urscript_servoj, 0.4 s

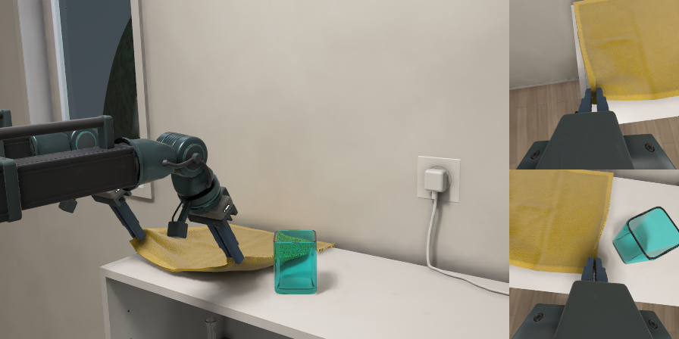R joints -41 152 156 4 -59 -7, 670 387 1010, 35 39 -85, 73 -68 0, 3. L joints 43 35 35 1 -59 -2, 483 574 1008, 38 33 -86, 67 -75 0, 8. Torso joints 724. Camera 606 -622 1362, 10 98 -19, 99 -11 -3
servoj([-0.7139, 0.152, 0.156, 0.0719, -1.0234, -0.1280]) # right
rq_move(245) # right
servoj([0.7577, 0.035, 0.035, 0.0213, -1.0376, -0.0344]) # left
rq_move(230) # left
set_torso([0.724])

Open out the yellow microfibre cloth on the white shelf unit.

servoj([-0.7234, 0.152, 0.156, 0.0198, -1.2378, -0.0691]) # right
rq_move(255) # right
servoj([0.7406, 0.035, 0.035, -0.0117, -1.2504, 0.0423]) # left
rq_move(255) # left
